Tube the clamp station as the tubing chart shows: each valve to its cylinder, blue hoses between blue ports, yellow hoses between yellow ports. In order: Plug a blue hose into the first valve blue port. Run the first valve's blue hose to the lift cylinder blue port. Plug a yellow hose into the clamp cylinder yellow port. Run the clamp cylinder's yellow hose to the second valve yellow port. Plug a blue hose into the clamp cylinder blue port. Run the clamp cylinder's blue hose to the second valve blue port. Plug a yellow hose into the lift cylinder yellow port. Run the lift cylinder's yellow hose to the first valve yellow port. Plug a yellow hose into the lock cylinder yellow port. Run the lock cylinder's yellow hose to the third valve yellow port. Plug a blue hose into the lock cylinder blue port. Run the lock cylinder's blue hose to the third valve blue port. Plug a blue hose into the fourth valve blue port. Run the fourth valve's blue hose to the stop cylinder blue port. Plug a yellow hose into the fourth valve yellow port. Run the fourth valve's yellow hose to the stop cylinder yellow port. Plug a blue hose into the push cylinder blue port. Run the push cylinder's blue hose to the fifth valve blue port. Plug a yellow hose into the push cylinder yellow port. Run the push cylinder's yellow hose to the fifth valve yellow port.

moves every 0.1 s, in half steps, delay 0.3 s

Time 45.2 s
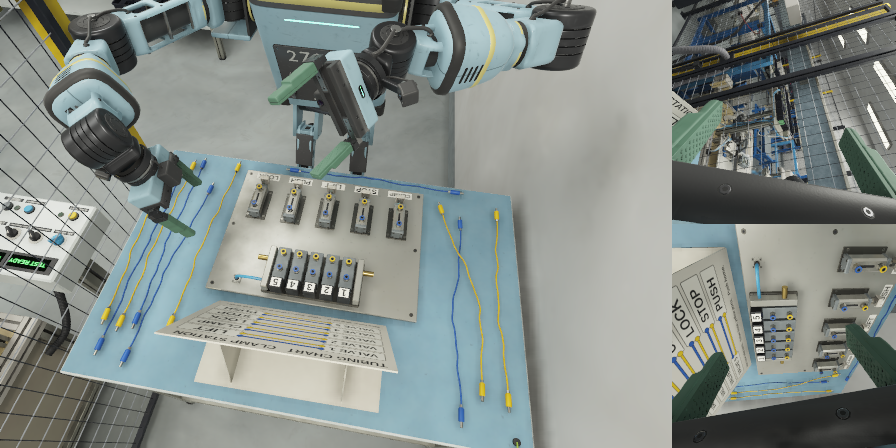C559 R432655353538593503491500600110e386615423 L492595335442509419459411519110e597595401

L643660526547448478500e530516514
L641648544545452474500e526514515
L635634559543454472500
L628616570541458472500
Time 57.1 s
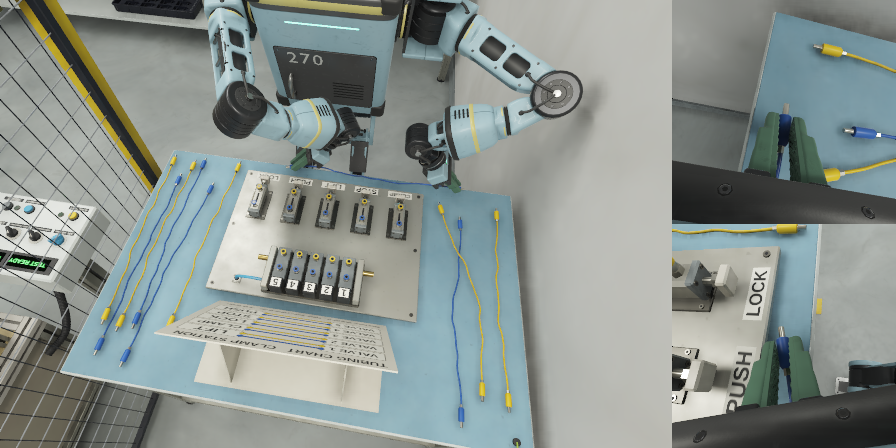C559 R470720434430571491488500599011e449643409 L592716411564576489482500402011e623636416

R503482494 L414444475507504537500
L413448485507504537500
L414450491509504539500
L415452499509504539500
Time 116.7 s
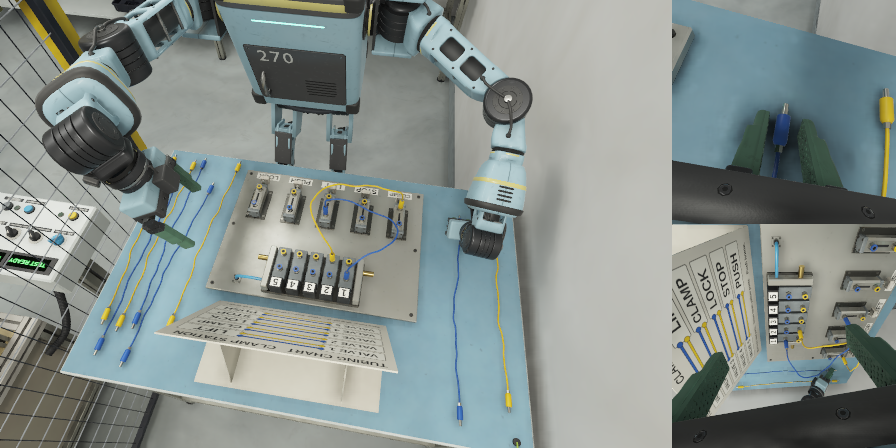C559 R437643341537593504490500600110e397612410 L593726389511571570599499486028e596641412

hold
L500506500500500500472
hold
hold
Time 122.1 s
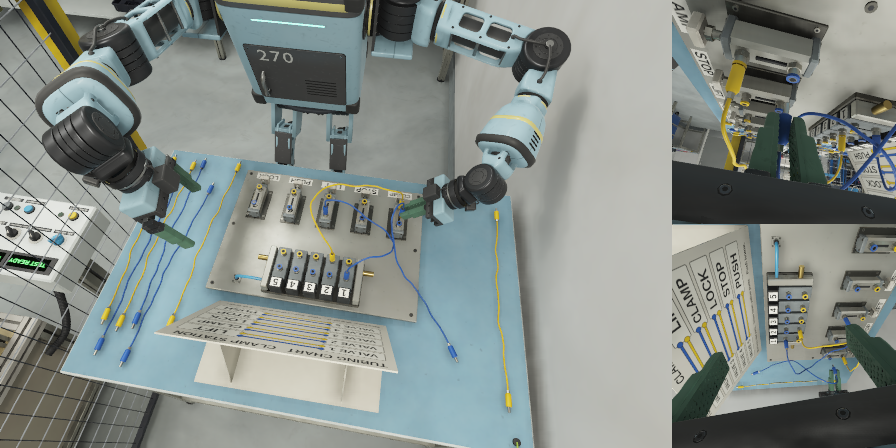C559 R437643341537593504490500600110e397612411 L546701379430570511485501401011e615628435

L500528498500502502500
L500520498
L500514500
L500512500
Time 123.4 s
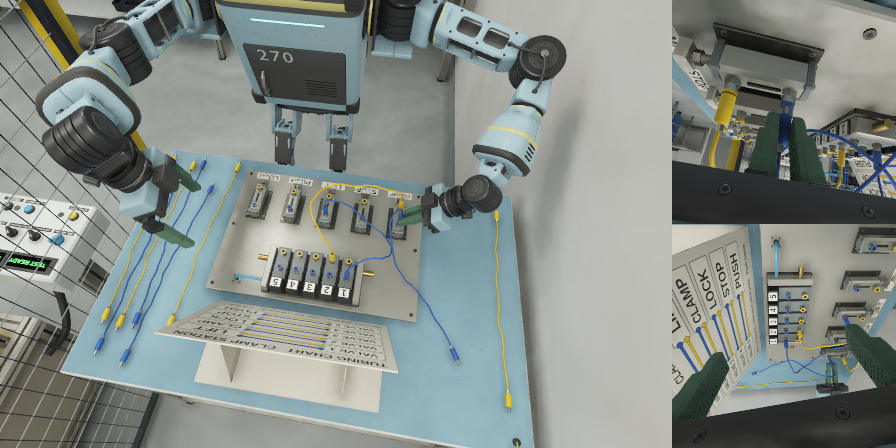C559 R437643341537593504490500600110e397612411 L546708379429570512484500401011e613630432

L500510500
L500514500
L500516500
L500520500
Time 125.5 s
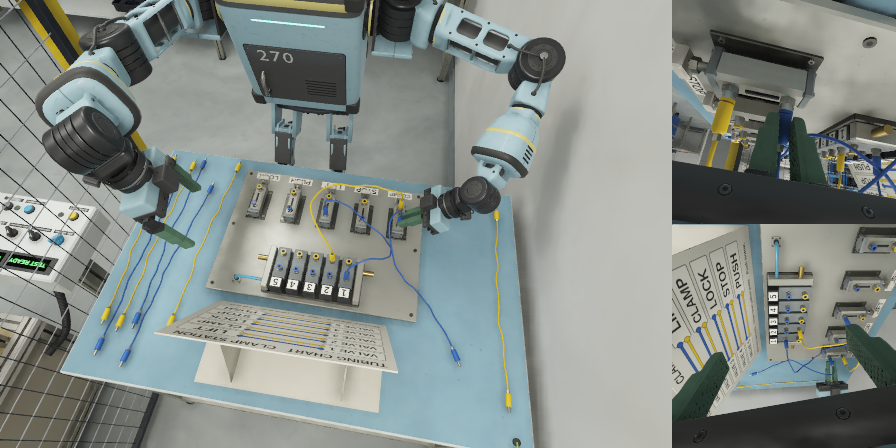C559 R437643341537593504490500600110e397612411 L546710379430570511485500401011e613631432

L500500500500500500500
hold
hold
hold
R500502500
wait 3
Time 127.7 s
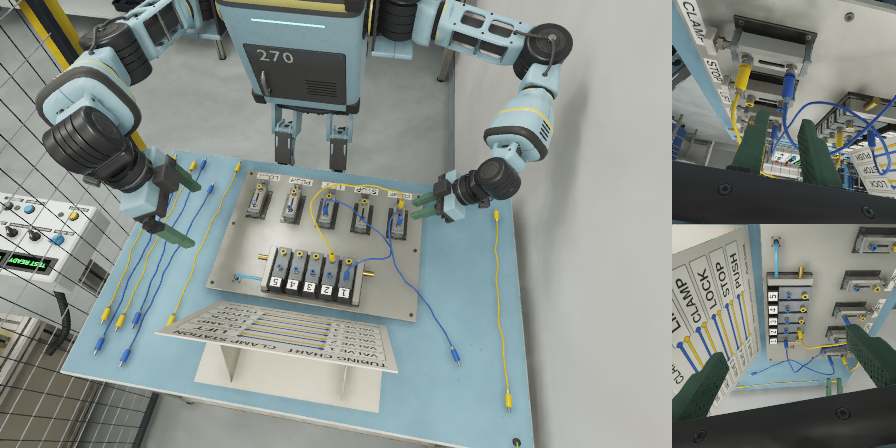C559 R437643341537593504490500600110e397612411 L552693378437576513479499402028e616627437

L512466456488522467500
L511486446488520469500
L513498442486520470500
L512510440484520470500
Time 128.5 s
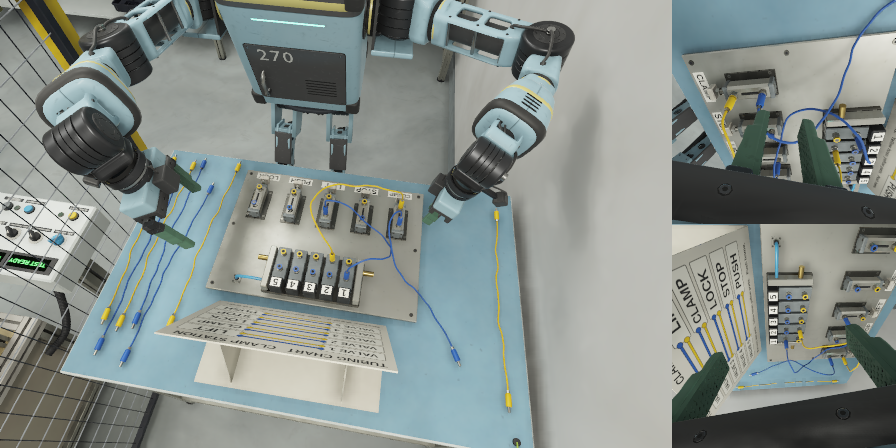C559 R437644341537593504490500600110e397612411 L557680362482598510451500413028e606617422

L515522442479520475510
L515522442477520475500
L515520442477520475500
L515520442477520477500
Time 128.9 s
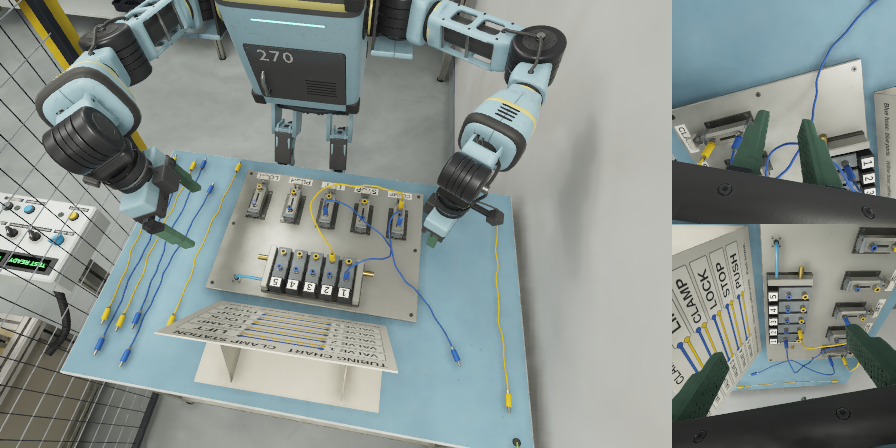C559 R437644341537593504490500600110e397612411 L560684349503600498438500422028e599615414

L515522442475520477500e482502484
L517524441473520477500
L516522439473520479500
L518526441471520482500
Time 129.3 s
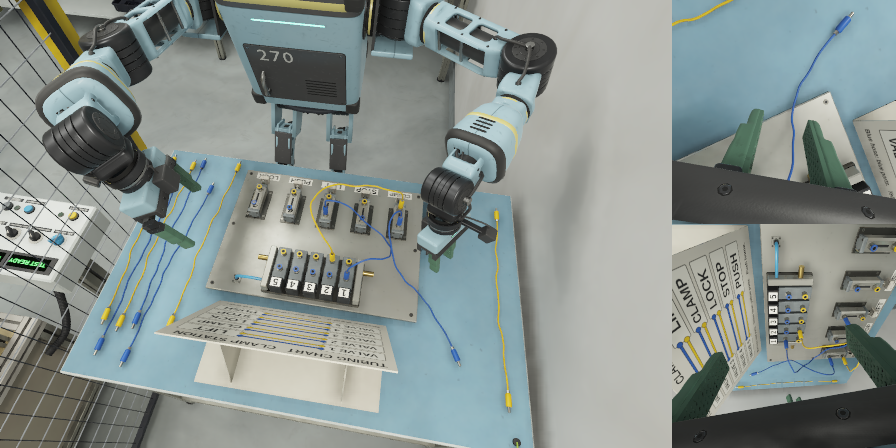C559 R437643341537593504490500600110e397612411 L563688337519596480427500432038e594616409

L517528441471520482500
L519534445472520484500
L521538445470520484500
L523542447468520486500
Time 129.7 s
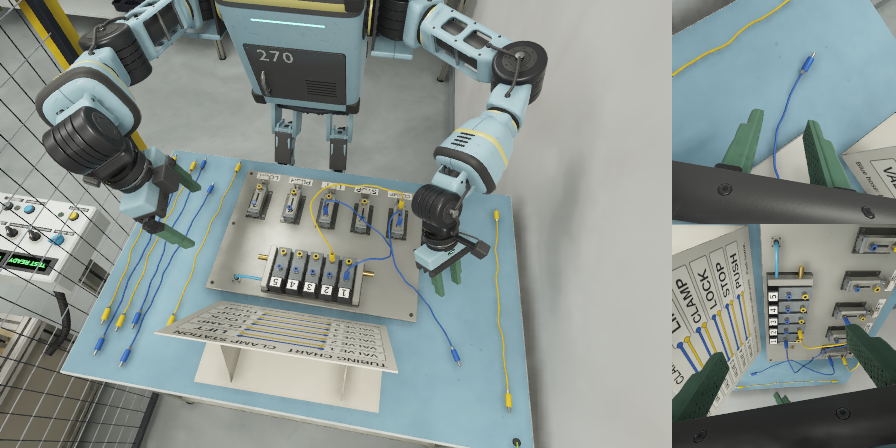C559 R437644341537593504490500600110e397612411 L566693324529586458417500444038e591618406

L522544449468520486500
L524550452470520488500
L523552457475518491500
L520546465483510494500
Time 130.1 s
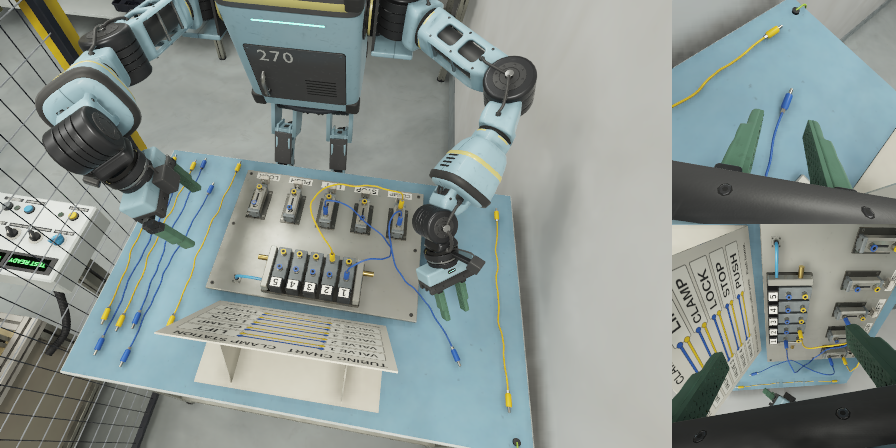C559 R437644341537593504490500600110e397612411 L570701312531571436410500457038e589625404

L515534474492506497500
L508518487496502501500
hold
hold
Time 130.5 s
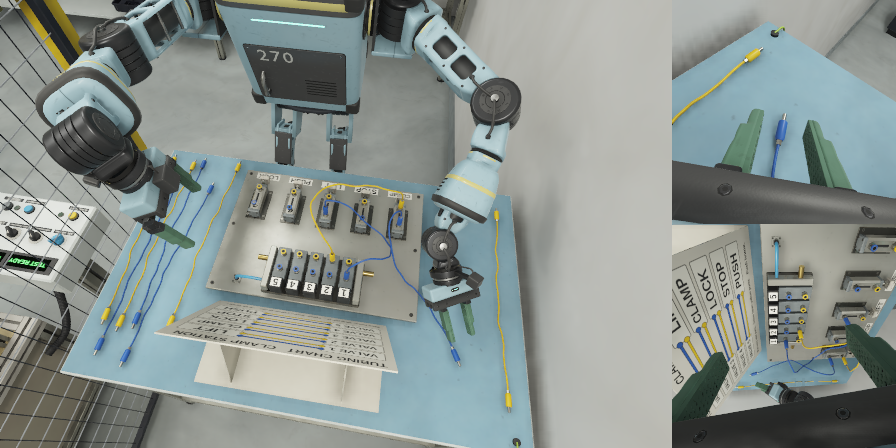C559 R437644341537593504490500600110e397612411 L575711302527556422405501468038e585636403

hold
hold
L499514494500502500490
L498528488500504500500
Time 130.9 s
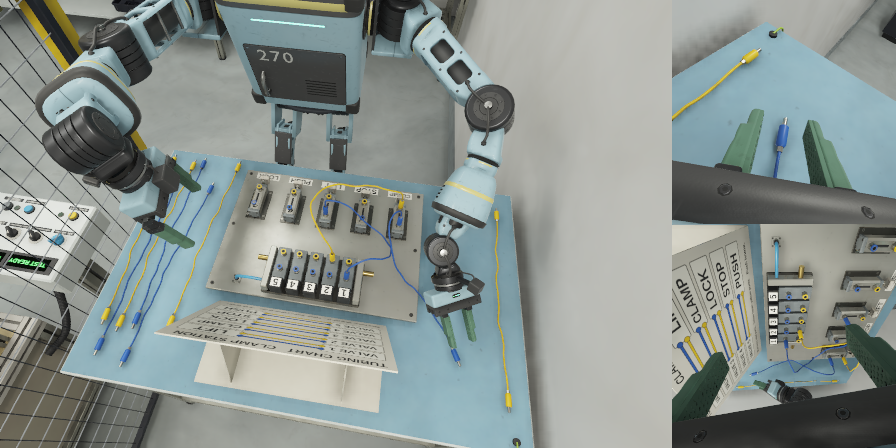C559 R437643341537593504490500600110e397612411 L576713301526555421405500469038e584638402

L496542484500506500500
L496548482500506500500
L496546488
L497534496498502498500
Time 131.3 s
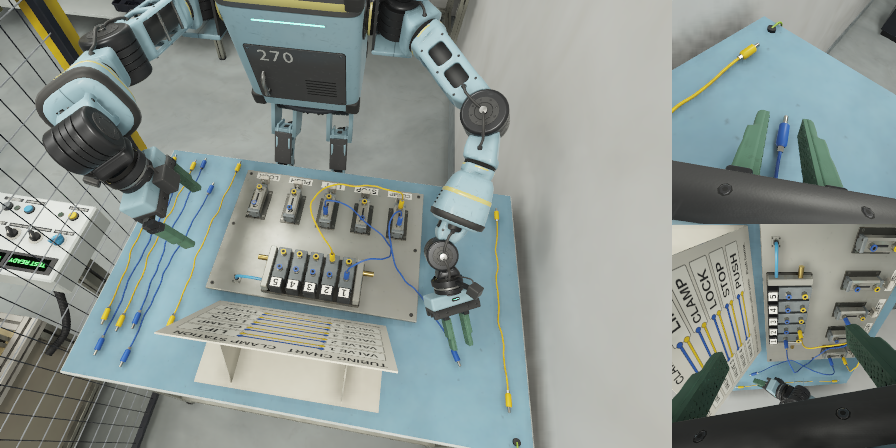C559 R437644341537593504490500600110e397612411 L576717299524555420404500471028e582641402

L500520500
L500512500500500500500
hold
hold
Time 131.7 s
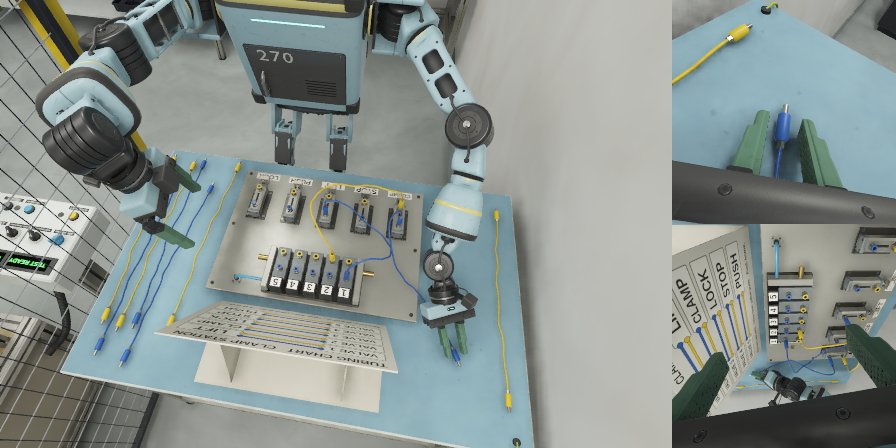C559 R437644341537593504490500600110e397612411 L575726297523554419404500473028e576648401

L500504500500500500472
hold
hold
hold
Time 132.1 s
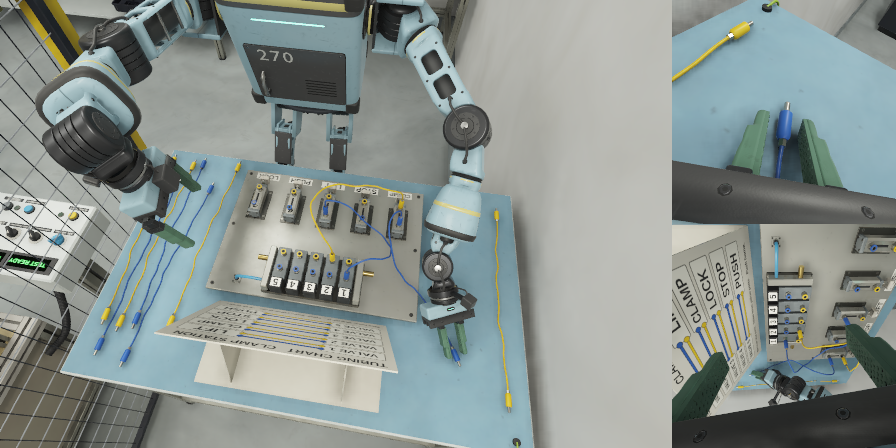C559 R437643341537593504490500600110e397612411 L575726297523554419404500473027e576649401

hold
hold
L498498500e499490496
L496488501
L496466501504500501500
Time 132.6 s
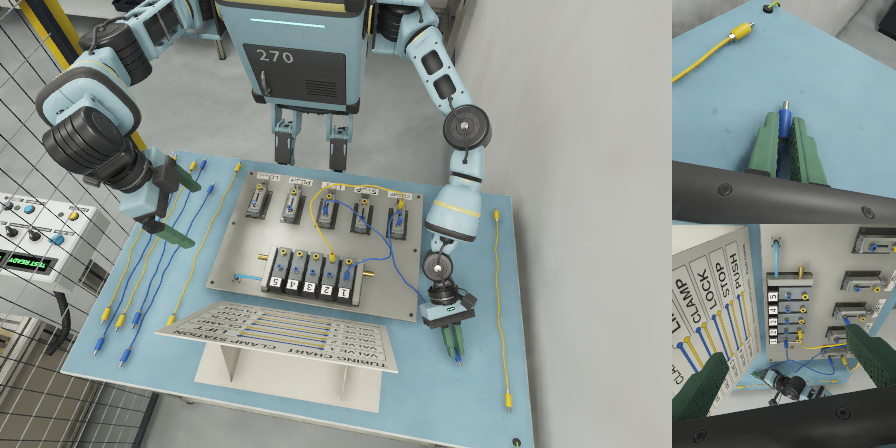C559 R437644341537593504490500600110e397612411 L576726297523554419404501473012e576649401

L499446504506496503500
L496426513513492504500e535438505
L489418524521490505500
L482412533525488509500
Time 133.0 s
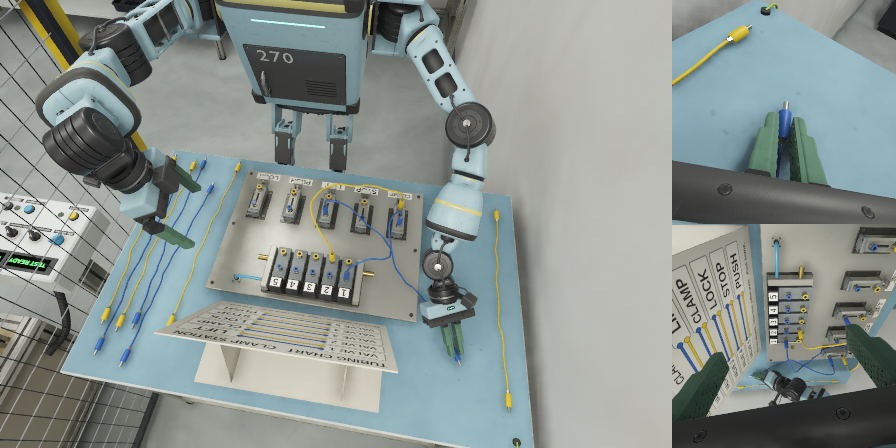C559 R437644341537593504490500600110e397612411 L575723297523555420404500473012e577646400

L475412544528486510500
L473414554530486512500
L471414558530486512500
L471416558530484512500
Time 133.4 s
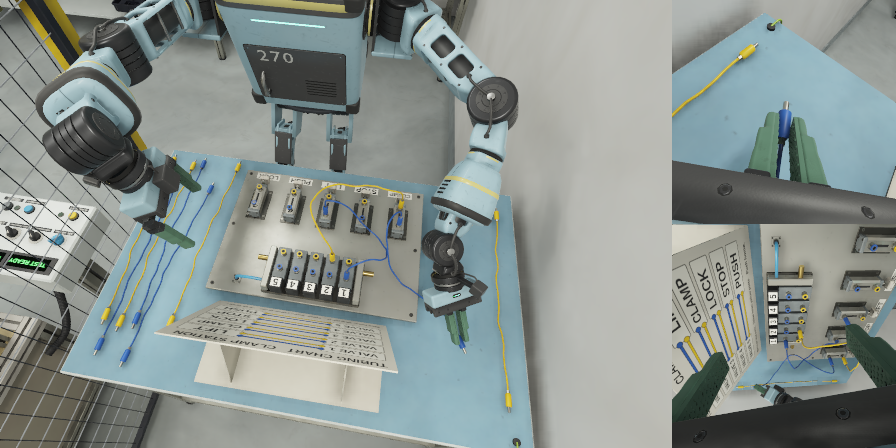C559 R437643341537593504490500600110e397612411 L573706301525566429406500466012e584631401

L469416558530484514500
L467416559528484516500
L465416559528484516500e502452512
L457420558528484516500
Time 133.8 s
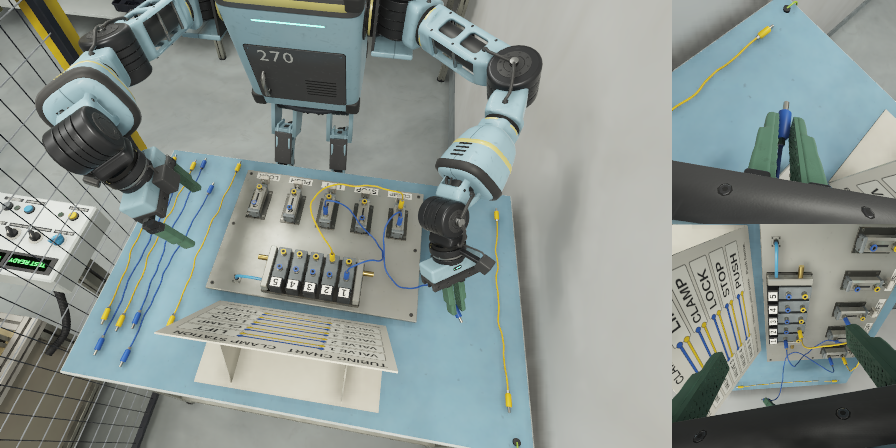C559 R437643341537593504490500600110e397612411 L567688313526581447410500456012e589617405

L446424551529484518500
L429438544529484518500
L413448532529484520500
L402464519527482521500e437484464
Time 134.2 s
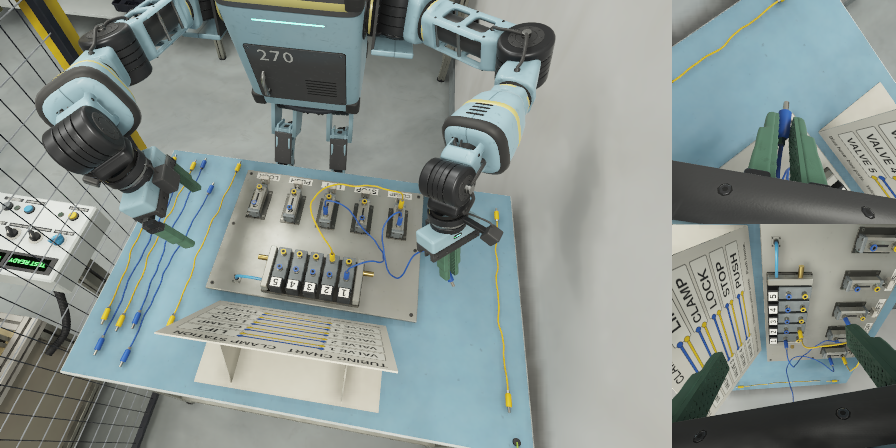C559 R437643341537593504490500600110e397612411 L559670326520592467416499446012e590608407

L394476510527482523500e429490463
L392482506525484523500e424498462
L391486502523484523500e425508465
L393496502523484525500e425516467
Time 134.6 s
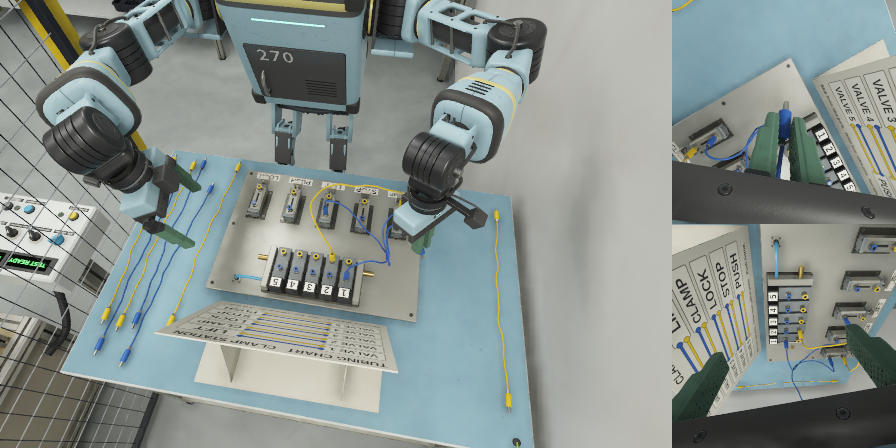C559 R437644341537593504490500600110e397612411 L542659333509599488423499436012e581603402

L397508501523484525500e430524473
L409532500521484525500e442538475
L423556500520484526500e457552477
L447576497520484528500e474562485
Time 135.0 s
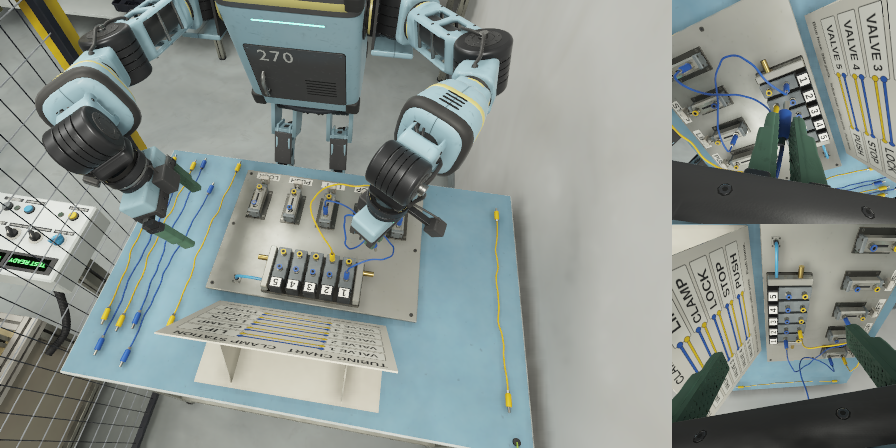C559 R437643341537593504490500600110e397612411 L518656334492599507432499427012e564604395

L467590496518484528500e489570489
L483602496516484526500e499576494
L492602497513486524500e500574498
L498596502510490517500
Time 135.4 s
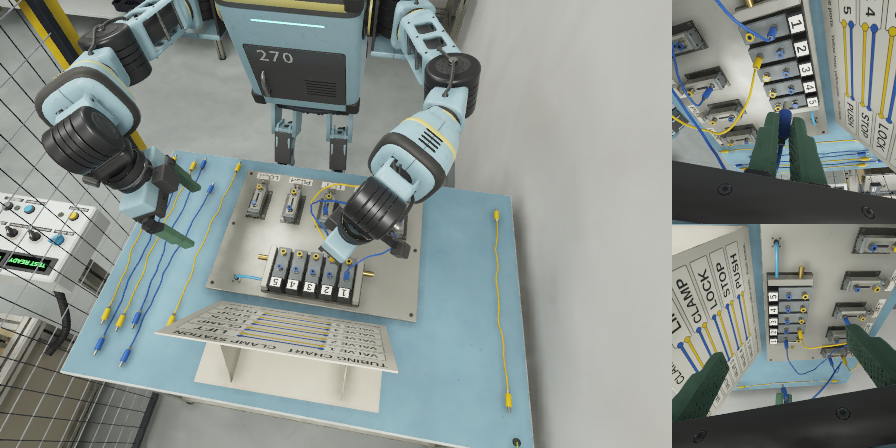C559 R437643341537593504490500600110e397612411 L502667334472594520441500419012e554615391

L502588512505494509500
L503566524
L506544531500498502500
L504522528
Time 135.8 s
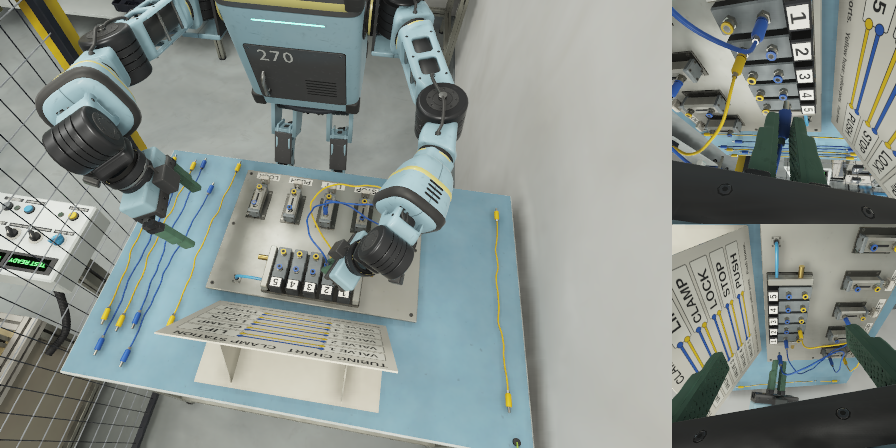C559 R437643341537593504490500600110e397612411 L499688334455585526450500414012e553630390

L503510520
L501502508
hold
hold
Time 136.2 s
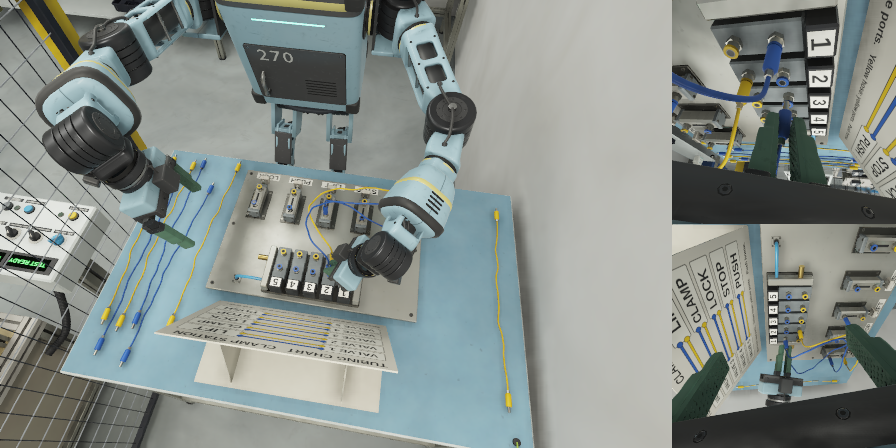C559 R437643341537593504490500600110e397612411 L500699339452584526451499413012e560636392

hold
L502510502
L502520502
L502524500
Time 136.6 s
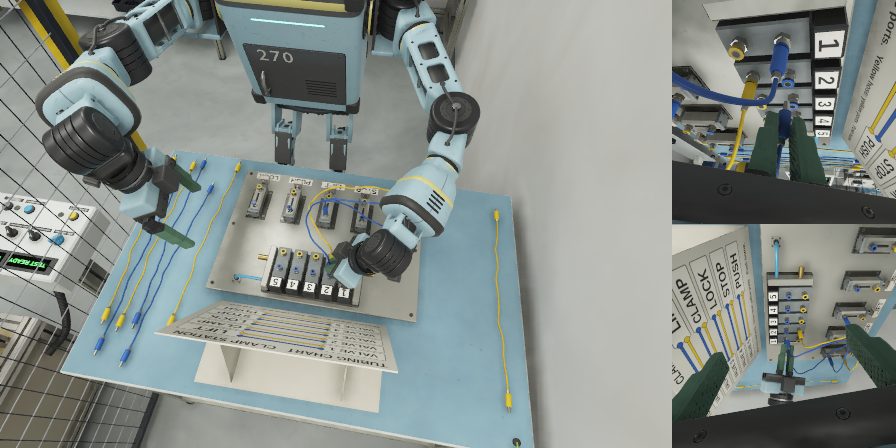C559 R437644341537593504490500600110e397612411 L500699341452584526451499413012e562636392

L500520500e494504499
L500516500
L500512500
L500512500
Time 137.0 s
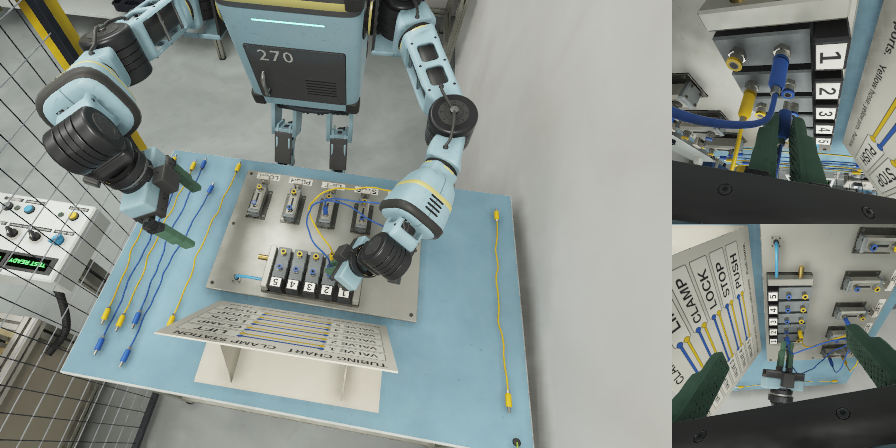C559 R437644341537593504490500600110e397612411 L501703341452584526451500413012e561638392

L500512500
hold
hold
hold
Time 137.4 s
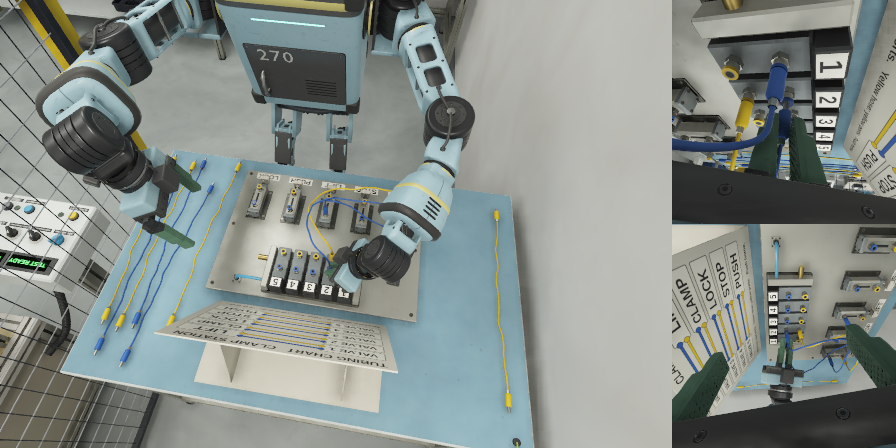C559 R437643341537593504490500600110e397612411 L501706341452584526451499413012e560639392

hold
L500512500
L500516500
L500518500
L500520500
L500524500
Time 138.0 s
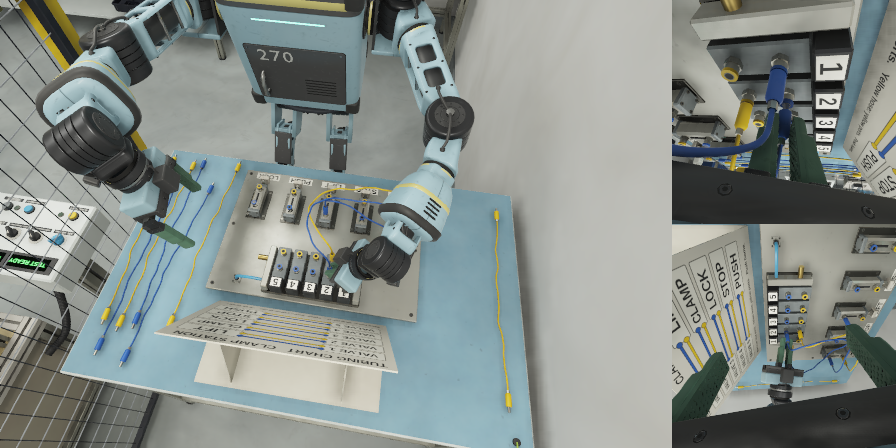C559 R437644341537593504490500600110e397612411 L501706341452584526451499413012e560639392

L500528500
L500532500
L502528500
L502534500
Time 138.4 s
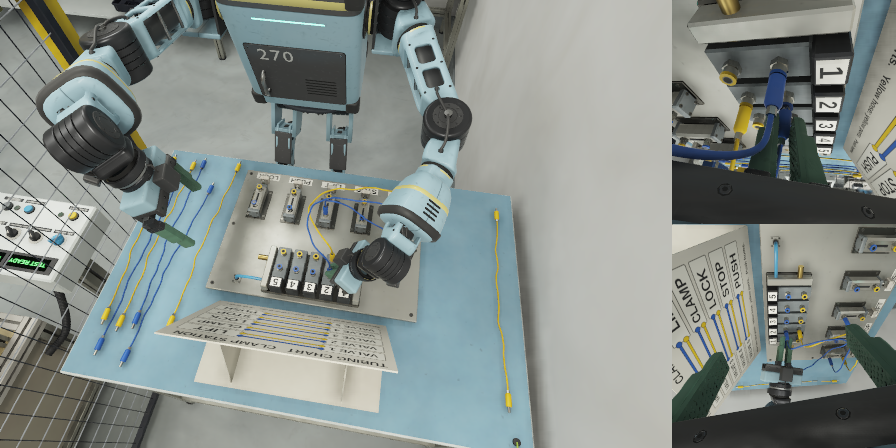C559 R437643341537593504490500600110e397612411 L501707341451583527451499413012e559640392

L502538500
L499504496500500500500
R501502494 L502500498499500496500
hold
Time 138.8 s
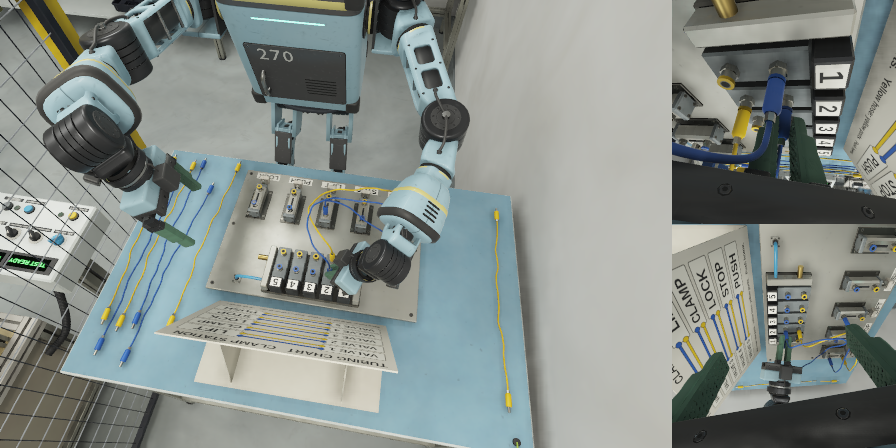C559 R437643341537593504490500600110e397612411 L501708341451583527451499413012e558641393

hold
hold
hold
L502500500
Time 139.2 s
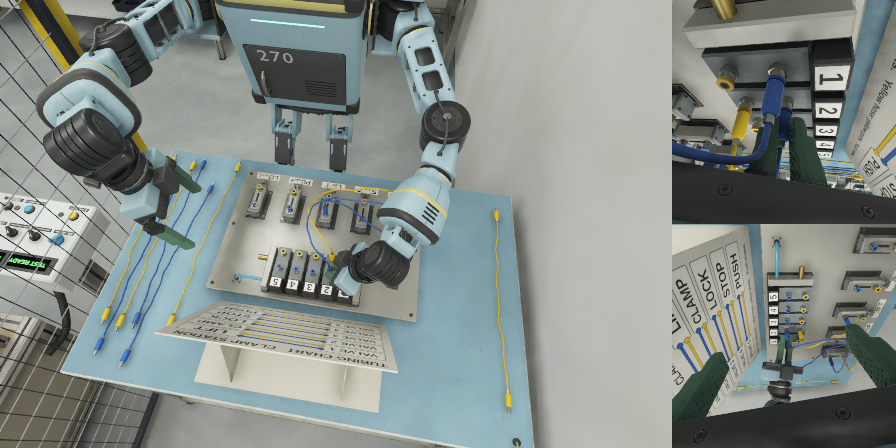C559 R437644341537593504490500600110e397612410 L501708341452583527450500413012e559641392

L502500500498500498500
L502498500
L502498500500500498500
hold
